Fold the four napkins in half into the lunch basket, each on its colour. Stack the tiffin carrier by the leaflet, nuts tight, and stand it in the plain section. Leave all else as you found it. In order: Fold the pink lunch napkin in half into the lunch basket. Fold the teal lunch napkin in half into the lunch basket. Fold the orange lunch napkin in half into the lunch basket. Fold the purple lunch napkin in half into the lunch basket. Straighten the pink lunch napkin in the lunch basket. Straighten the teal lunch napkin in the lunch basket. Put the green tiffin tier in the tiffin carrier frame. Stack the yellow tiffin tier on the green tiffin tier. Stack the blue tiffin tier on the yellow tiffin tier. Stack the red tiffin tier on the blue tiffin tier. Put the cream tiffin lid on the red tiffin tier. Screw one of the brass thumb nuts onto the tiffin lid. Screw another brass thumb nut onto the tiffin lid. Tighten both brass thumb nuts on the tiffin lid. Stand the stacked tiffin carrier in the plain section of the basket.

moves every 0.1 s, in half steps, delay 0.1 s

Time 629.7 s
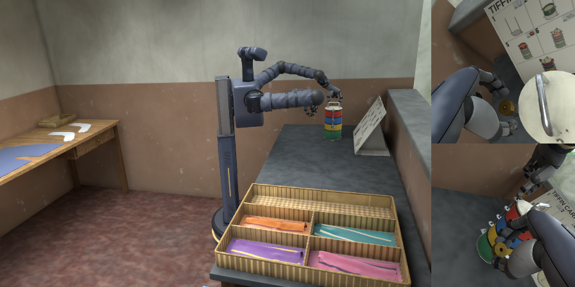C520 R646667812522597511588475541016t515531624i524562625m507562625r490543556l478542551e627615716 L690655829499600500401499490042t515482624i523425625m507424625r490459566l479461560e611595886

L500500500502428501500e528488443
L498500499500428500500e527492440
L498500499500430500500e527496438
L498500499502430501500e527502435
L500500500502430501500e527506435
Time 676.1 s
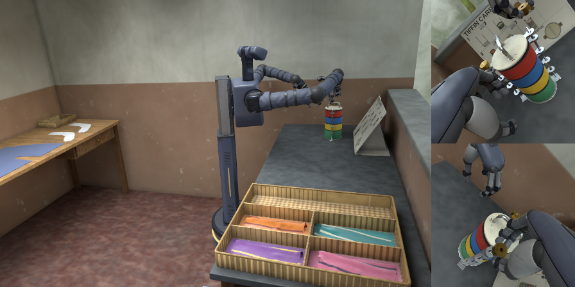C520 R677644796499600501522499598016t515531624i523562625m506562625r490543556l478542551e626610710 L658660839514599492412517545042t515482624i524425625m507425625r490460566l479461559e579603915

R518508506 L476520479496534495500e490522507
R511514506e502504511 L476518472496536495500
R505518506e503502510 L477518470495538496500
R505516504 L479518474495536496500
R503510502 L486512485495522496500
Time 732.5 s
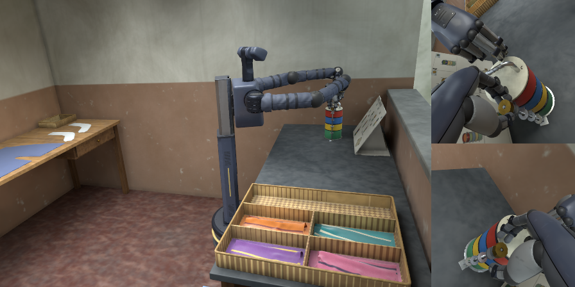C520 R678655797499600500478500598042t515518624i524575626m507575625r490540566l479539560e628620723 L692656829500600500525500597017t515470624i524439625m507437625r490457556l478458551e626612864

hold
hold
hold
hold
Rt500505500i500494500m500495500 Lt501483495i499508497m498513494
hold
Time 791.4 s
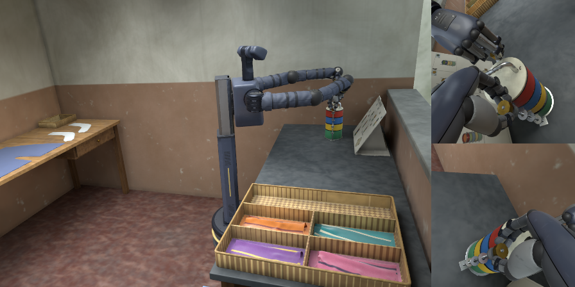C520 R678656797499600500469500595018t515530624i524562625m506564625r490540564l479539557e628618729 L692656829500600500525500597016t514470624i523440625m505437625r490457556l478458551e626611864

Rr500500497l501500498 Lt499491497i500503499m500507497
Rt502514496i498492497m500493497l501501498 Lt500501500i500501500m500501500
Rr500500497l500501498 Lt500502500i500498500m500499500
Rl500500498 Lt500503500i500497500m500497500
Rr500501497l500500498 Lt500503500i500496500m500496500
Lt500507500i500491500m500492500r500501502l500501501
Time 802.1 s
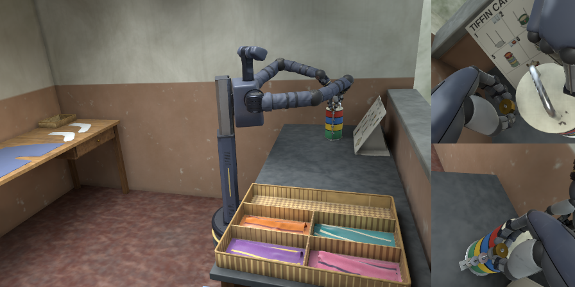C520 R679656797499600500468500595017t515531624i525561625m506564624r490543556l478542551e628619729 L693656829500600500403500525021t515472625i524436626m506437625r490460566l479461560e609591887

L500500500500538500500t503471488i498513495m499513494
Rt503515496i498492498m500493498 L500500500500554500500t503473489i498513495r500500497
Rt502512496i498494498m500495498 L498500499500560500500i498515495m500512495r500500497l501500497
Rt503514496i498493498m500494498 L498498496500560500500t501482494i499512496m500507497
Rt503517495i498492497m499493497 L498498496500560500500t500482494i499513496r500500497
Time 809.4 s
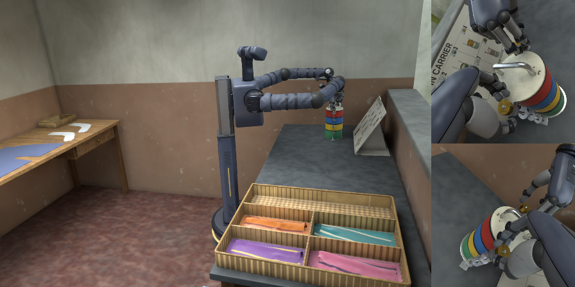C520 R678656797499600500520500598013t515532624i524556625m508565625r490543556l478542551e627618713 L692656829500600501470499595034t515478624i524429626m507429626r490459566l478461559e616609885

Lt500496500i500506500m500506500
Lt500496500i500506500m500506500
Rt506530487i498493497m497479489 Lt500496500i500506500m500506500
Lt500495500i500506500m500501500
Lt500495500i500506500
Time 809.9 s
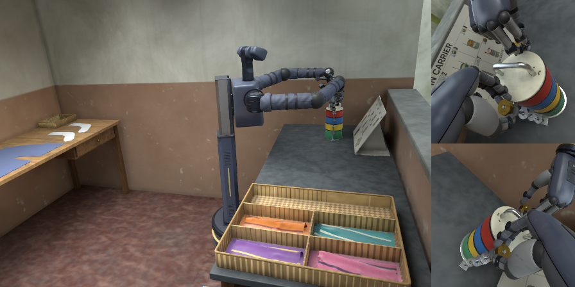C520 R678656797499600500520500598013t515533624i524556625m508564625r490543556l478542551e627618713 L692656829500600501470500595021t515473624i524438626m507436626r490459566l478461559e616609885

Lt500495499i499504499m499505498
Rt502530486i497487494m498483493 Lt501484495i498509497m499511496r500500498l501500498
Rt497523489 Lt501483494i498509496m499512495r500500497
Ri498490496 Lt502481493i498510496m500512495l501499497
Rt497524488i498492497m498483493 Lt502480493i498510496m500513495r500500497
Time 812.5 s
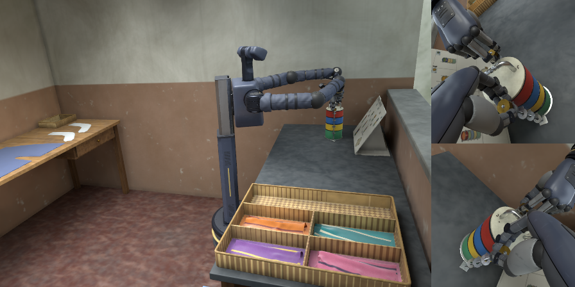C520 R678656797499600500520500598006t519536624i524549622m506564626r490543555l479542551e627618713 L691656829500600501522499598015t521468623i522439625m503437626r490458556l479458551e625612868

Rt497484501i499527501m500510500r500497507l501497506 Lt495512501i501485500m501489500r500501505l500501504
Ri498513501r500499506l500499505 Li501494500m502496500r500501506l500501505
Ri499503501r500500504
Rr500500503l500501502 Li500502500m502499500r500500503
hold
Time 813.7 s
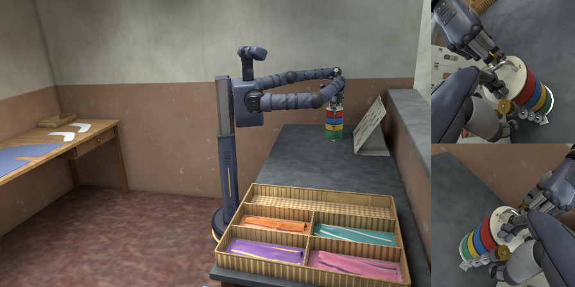C520 R679656797499600500518500598045t515517625i524576625m506577626r490540566l479539560e627618713 L692656829500600501516499599045t515483624i523424625m507423625r490460566l479461560e624612869

R506500499500490500500 L502498501498472499500
R506500499500490500500 L501500498498470499500
R506502499498492499500 L501498498500472500500m500501500
L501498498500484500500
R501500498501498498500
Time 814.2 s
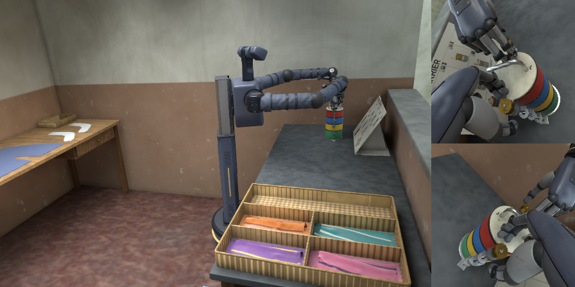C520 R681656797500600499511501599045t515517625i524576625m507577626r490540566l479539560e627619716 L692656829500600501491499600044t515483624i524424625m507423625r490460566l479461560e620611879

hold
hold
Rt500505500i500496500m500495500 Lt500496500i500504500m500504500
Ri500495500m500494500 Lt500495500i500505500m500505500
Rt500505500i500495500m500494500 Lt499495500i500505500m500505500
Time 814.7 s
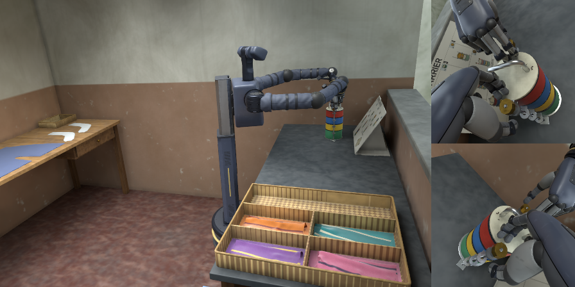C520 R681656797500600500510500599041t515519625i524574625m507574626r490540566l479539560e627619716 L692656829500600501490500600041t516481625i524426625m507426625r490460566l479461560e619611879

Rt500505500i500495500m500494500 Lt499495500i500505500m500505500
Rt500505500i500495500m500494500 Lt500496500i500505500m500505500
Rt500505500i500495500m500494500 Lt500495500i500505500m500505500
Rt500505500i500495500m500494500 Lt500495500i500505500m500505500
Rt500505500i500495500m500494500 Lt500495500i500505500m500505500
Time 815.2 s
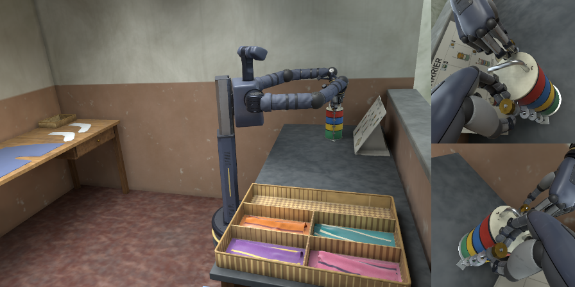C520 R681656796500600500510500599025t515526625i524567625m506565626r490540566l479539560e627619716 L692656829500600500490500600026t515474625i523434625m507434625r490460566l479461560e619611879

Rt500505500i500495500m500494500 Lt500495500i500505500m500505500
Rt500500499i500495500m500499499 Lt500500499i500501500m500506500
Rt500506498i499498499m500496498 Lt500498499i500501499m500501499
Rt501516495i499495498m499492496r500500498l500501498 Lt501489497i499505498m499504498r500500499l500500499
Rt502523493i498490496m499488495r500500497 Lt502481495i499509497m499507496r500500497l500500497
Rt501521494l501500497 Lt502483495l501500497
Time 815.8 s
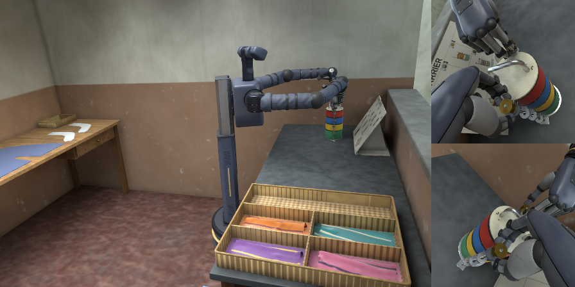C520 R681656797500600500510500599017t516530624i524562625m506562626r490540566l479539559e627619716 L692656829500600500490500600017t515470624i524437625m507439625r490460566l479461559e619611879

R500500500500502500500t501519494r500500497l501500498 Lr500500497
R500500500500512500500t501519494r500500497l501500498 L498498499500512500500i498508498r500500497l501499498
R500500500500524500500t501520493i498490497l500500498e499488482 L497498498500524500500l500500498
R500498500500530500500t501521493m500489495r500500497l500500498e497484480 L497500498499528502500i498509498r500500497l500500498
R500498500500530500500e496484482 L497500498499530502500t501483495i499510497m500507497r500500497l500500498
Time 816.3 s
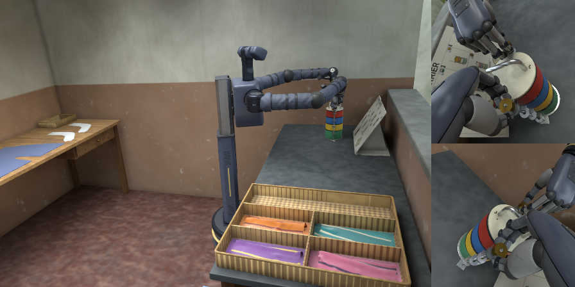C520 R681657797500600500519500598015t515531624i524561625m506560625r490540561l479540555e627618714 L692656829500600500499500600014t515468624i523438625m506440624r490460561l479460555e621611877

R501498498500530500500t503523492i498489496m500489495r500501497l500500498 L497500498500530500500t501481493i499512496m500507497l500499498
R501498498500528500500t505523492l500501498 L497500498500528500500t501479492i499513495m500508496r500499497l500499498
R501498498500518500500m499488495r500501498 L497500498502518501500m500506497l500499498
Rr500501499l500501498 L497500498502508501500t501479493i498513496m500507498
Lt500478492m500506498r499499499l500499499
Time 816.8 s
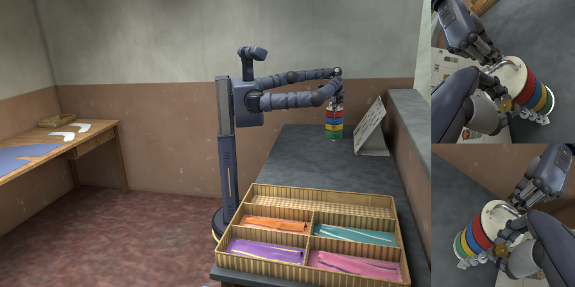C520 R681657797499600500542500591013t512532624i525560625m507560625r490541557l479540552e626615710 L692656829500600500521500598010t516467623i523439625m506444623r490459557l479459552e625612867

hold
Rt506517495i498493498m499491496r500501499l500501500 L497500500t500483494i499510497m500504498
Rt502506499i499498500m500497499r500501500l500500501 Lt500494499i500503499m500501500r501500500
Rt500499500i500501500m500501500r500499500 Lt500501500i500499500m500499500l500501500
Rt500498500i500502500m501502500 Lt500502500i500498500m500498500
Rt500497500i500503500m500503500r500499500 Lt500503500i500497500m500497500r500501500
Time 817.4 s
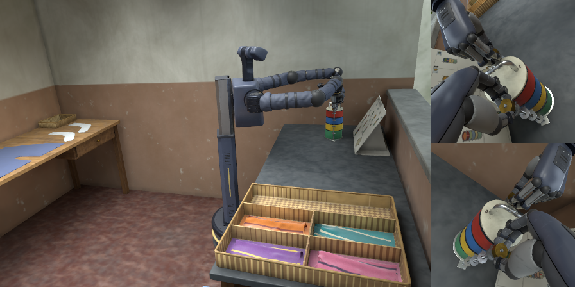C520 R681656797500600500542500591016t512531624i525562625m506561626r490542557l479541552e626615710 L692656829500600500522500597013t517469624i523438626m506443624r491458556l479459551e625612866

Rt500496500i500503500m500504500 Lt500504500i500496500m500496500
Rt502489500i500512500m500513500r500499502l500499502 Lt499512500i500488500m500484501r500501504l500501504
Rt502488500i499513500m500514500r500499506l501498503 Lt499513500i500488500m500479500r500501506
Rt502491500r500499505l500499505 Lm500486501l500501505
Rt502495500m500504500r500500506l500499505 Li500496500r499500505l500501505
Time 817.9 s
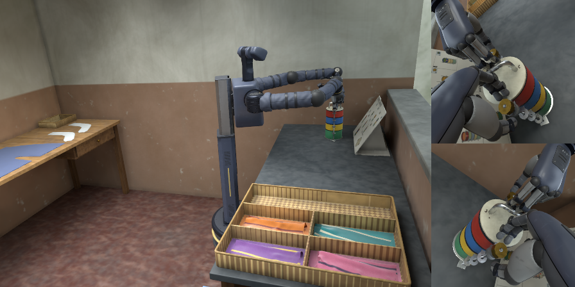C520 R681656796500600500542500591041t513519624i525575625m506575626r490540560l479539554e626615710 L692656829500600500523500597041t516481624i523425626m506424625r491460561l479460555e625612866

Rr500500504 Lr499500504
Rt501499500l500500502 Lm500501500
Rr500500502l500500501
hold
R500496500 L500496500
R500478500 L500478500
R498458499 L500456500
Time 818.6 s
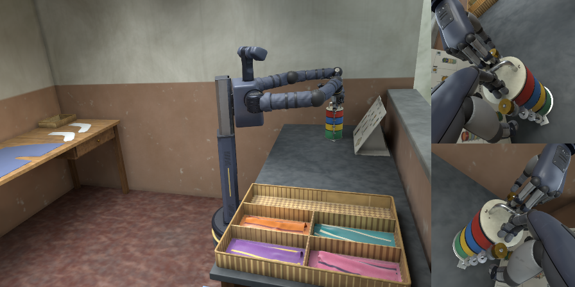C520 R681656796500600500542501591046t515516624i524577625m506577626r490540566l479539559e626615710 L692656829500600500523500597046t515484624i523423626m506423625r490460566l479461559e625612866

R498448499 L498446499
R502450501 L496448502500498500500e498468496
R504466508500498500500 L489460514500486500500
R505484514500496500500 L479474532500474500500
R504494518500496500500 L471482541500470500500
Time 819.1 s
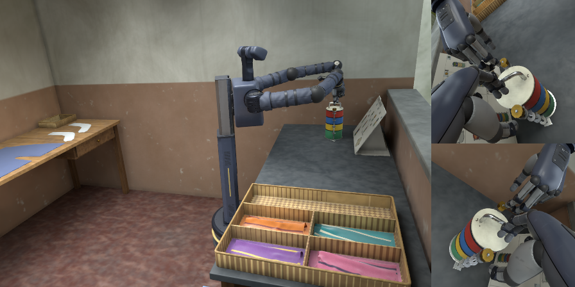C520 R681645797500600500542500591046t515516624i524577625m506577626r490540566l479539559e626609712 L691644830500600500519500598046t515484624i523423626m506423625r490460566l479461559e624606868

R504492518500496497500 L470480540500468500500
R504492515500496497500 L469482534500468500500
R503492512500496500500 L469482532499468502500
R508496516500496500500 L466486522499470502500
R509500524 L462492514500470500500e448488556
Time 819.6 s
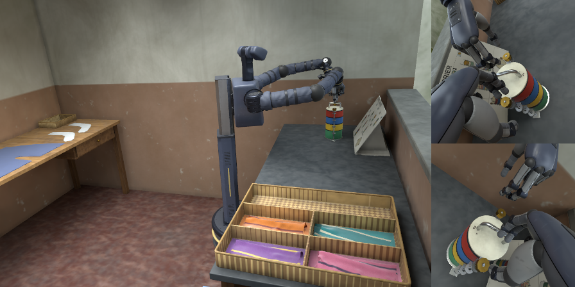C520 R682643801500600500538500592046t515516624i524577625m506577626r490540566l479539559e627609717 L683639840500600500489500599046t515484624i523423626m506423625r490460566l479461559e611603890

R510502527500496500500 L458494509500468500500
R509500524 L455496506498468499500
R510498523500498500500 L455496506500470500500
R512500524500498500500 L455496506500470500500
R511500526501496498500 L455494506500468500500
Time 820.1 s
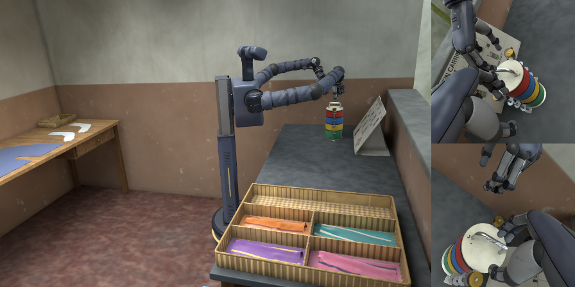C520 R685643808500600500536500593046t515516624i524577625m506577626r490540566l479539559e628609726 L672638843500600500461500592046t515484624i523423626m506423625r490460566l479461559e598602903

R510502523 L458496506499470502500
R505500514 L475498504499482502500
R502500504500500500500 L492498501
L500500497500500500500
L501500498
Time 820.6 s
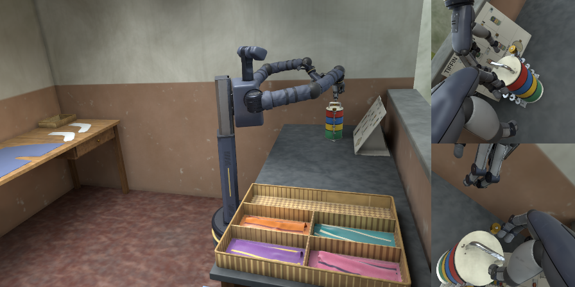C520 R687643812500600500534500594046t515516624i524577625m506577626r490540566l479539559e628609733 L664637844500600500444500583046t515484624i523423626m506423625r490460566l479461559e589602910

R498502499t500504500i500496500m500496500 L500500500
R492514501t500506500i499497500m500497499r500500499e502500491
R488528503t500503500i500497500m500497500r500501500 Le498492499
R490530503t500506499i500497499m500496499r500500499
R496524499t501514497i499492499m500492498r500500497l500501498
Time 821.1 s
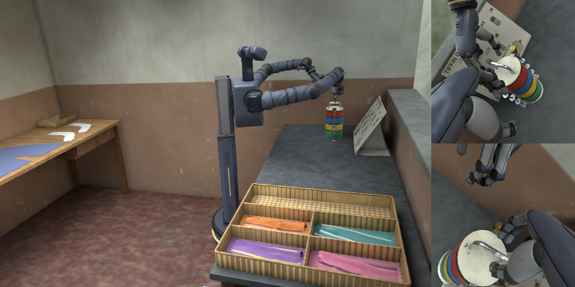C520 R686646813501600500534500594039t515521624i524574625m506574625r490540566l479539559e628610731 L664637844500600500444500583046t515484624i523423626m506423625r490460566l479461559e588601910

R498522499t500499500i500499500m500501500r500500501l500500501
R500522500i500502501m500503501r500500501l500500501
R500524500
R498522499
R498514499
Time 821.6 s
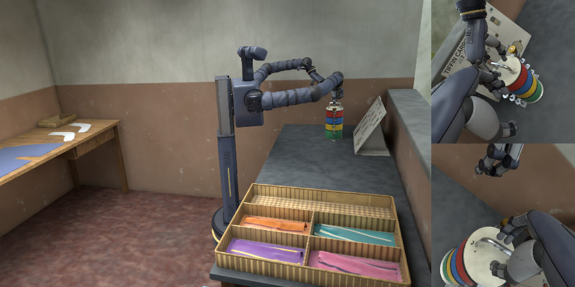C520 R685653813500600500534500594037t515521624i524573626m506573625r490540566l479539560e628614730 L664637844500600500444500583046t515484624i523423626m506423625r490460566l479461559e588601910

hold
hold
R500498500
Rt500504500i500495500m500496500
Rt500505500i500494500m500495500
Ri500494500m500495500
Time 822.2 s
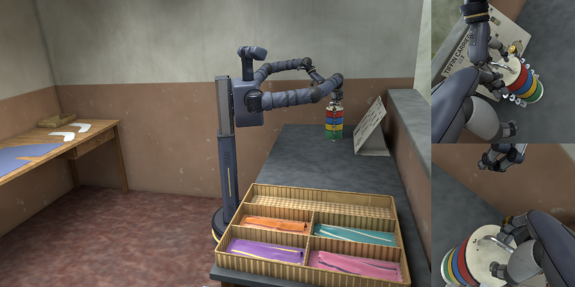C520 R685654813500600500534500594037t515521624i524572626m506573625r490540566l479539560e628615729 L664637844500600500444500583046t515484624i523423626m506423625r490460566l479461559e588601910

Rt500504500i500494500m500495500
Rt500503500i500494500m500495500
Rt500503501i500494500m500495500
Rt500503501i500494500m500495500
Rt500504500i500494500m500495500
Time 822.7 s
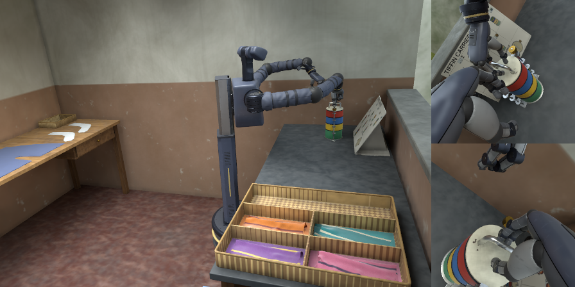C520 R685654813500600500534500594021t515527624i524562626m506564625r490540566l479539560e628615729 L664637844500600500444500583046t515484624i523423626m506423625r490460566l479461559e588601910

Rt500506500i500494500m500495500
Rt500506500i500493500m500495500
Rt500505500i500493500m500495500
Rt500506500m500495500
Rt500506500i500497499m500495500
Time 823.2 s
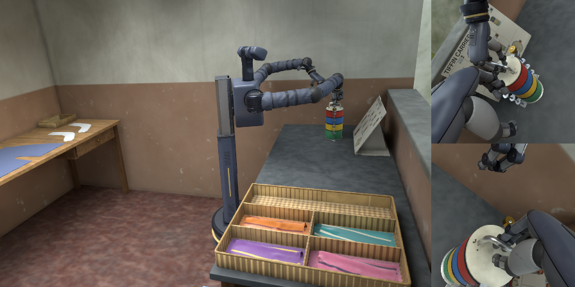C520 R685654813500600500534500594006t515534625i524554627m506557626r490540566l479539560e628615729 L664637844500600500444500583046t515484624i523423626m506423625r490460566l479461559e588601910

Rt500506500m500495500
Ri499496499m500499500
Rt501510496i498492497m500496497r500500499l500500499
Rt502523488i495484493m499490493r500500497l500500497
Rt505534479i493477489m498484489
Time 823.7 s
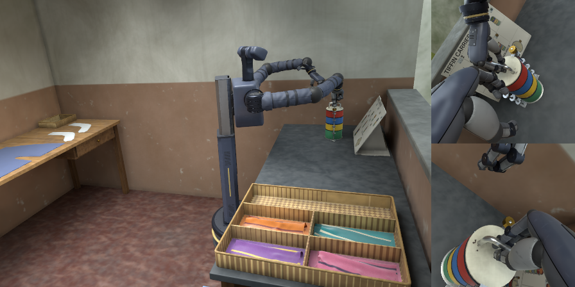C520 R685654813500600500534500594000t516542624i525553627m506552625r490540566l479539560e628615730 L664637844500600500444500583046t515484624i523423626m506423625r490460566l479461559e588601910

Rt505535477i493478489m498483489r500500497l501500497
Rt505534479r500500497l501501497
R500494497m498486491
R498488499t504531480i492477488m499491494r500500497l500500498
R498484499m499492495r500500497l500500498
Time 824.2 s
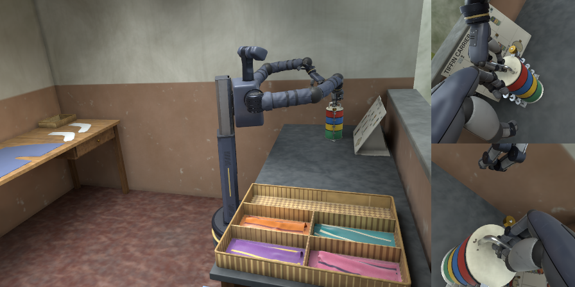C520 R685655813500600500534500594000t516547622i525551626m505542619r490540561l480540555e628615729 L664637844500600500444500583046t515484624i523423626m506423625r490460566l479461559e588601910

R498480499l500500498
R497476500t504532480r500501498
R496472502l500501499
R494466501i493480490r499501499
R496460502t505524484i494484492r499501499l500501499
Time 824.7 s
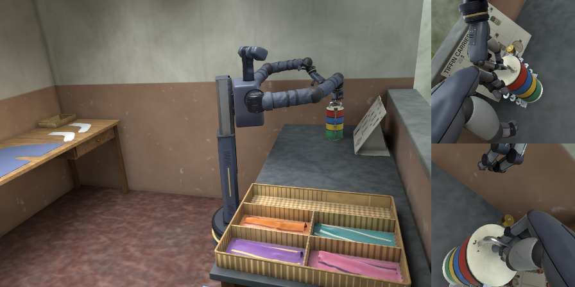C520 R686654812499600499534501594000t516554618i524546624m505538617r491541558l479540552e628614730 L665637844499600500444500583046t515484624i523423626m506423625r490460566l478461559e588601910

R494460501t504518488m500499500l500501499
R492462501t504514492m500501502r500502499l500501499
R495460496t504512493
R497462498
R496470502i498494497m500499499
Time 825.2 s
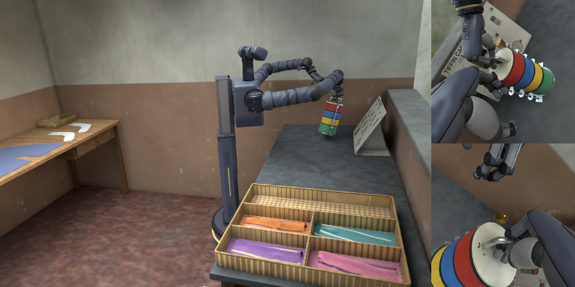C520 R686648812501600499534500594000t514563614i520537619m505536616r490543556l477542551e628612730 L664637844500600500444500583046t515484624i523423626m506423625r490460566l478461559e588601910

R495480504i498493497
hold
Rm499500501
hold
hold
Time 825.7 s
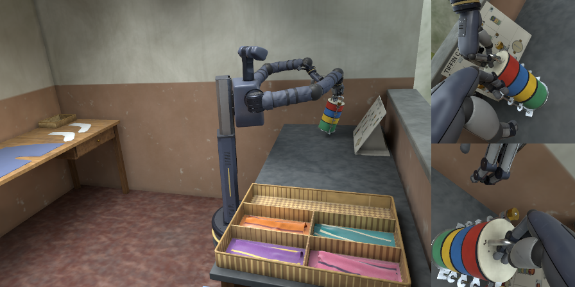C520 R686647813501600499534500594000t514563613i520536620m505535615r490543556l478542551e628611730 L665637844499600499444500583046t515484624i523423626m506423625r490460566l478461559e588601910

Ri499497498
Ri500501500
Ri502506504
Ri503509507
Rt505508496i503510508
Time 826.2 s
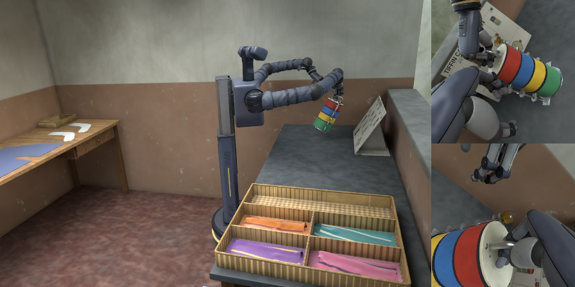C520 R686647812503600499533500594000t514567611i516523609m505533614r490543556l477542551e628611730 L665637844499600500444500583046t515484624i523423626m506423625r490460566l478461559e588601910

hold
Ri501507505
Ri501504503
hold
hold
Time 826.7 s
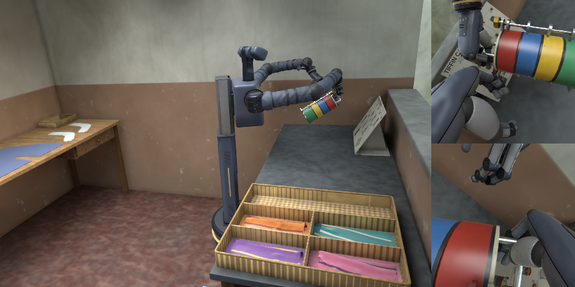C520 R686646813506600500533497594000t513570609i519534617m505532613r490543556l477542551e628611728 L664637844500600500444500583046t515484624i523423626m506423625r490460566l478461559e588601910

Ri499497498
hold
hold
hold
R494486498497502518500i498495498m499502502
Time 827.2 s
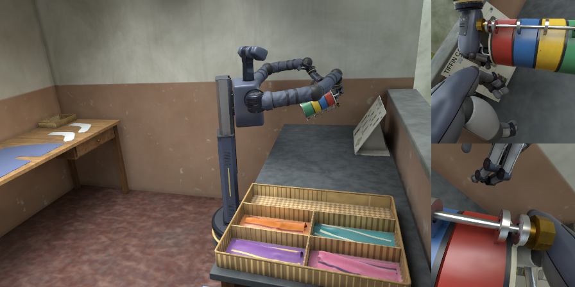C520 R686646813508600502533496594000t513571609i519535618m505533614r490543556l477542551e628611727 L664637844500600500444500583046t515484624i523423626m506423625r490460566l478461559e588601910

R494488498i499495498
hold
Ri498494496
hold
hold
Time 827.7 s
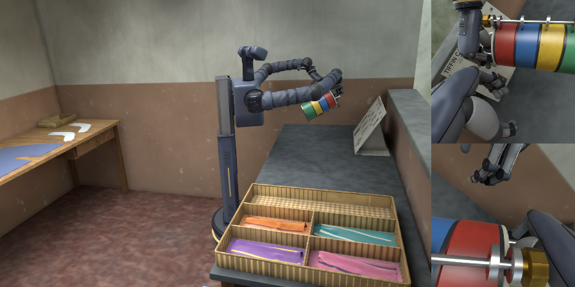C520 R686646813508600502533496594000t513569610i519534618m505532613r490543556l477542551e628611727 L664637844500600500444500583046t515484624i523423626m506423625r490460566l478461559e588601910

Ri499498498
hold
hold
Ri500499499
R492484497
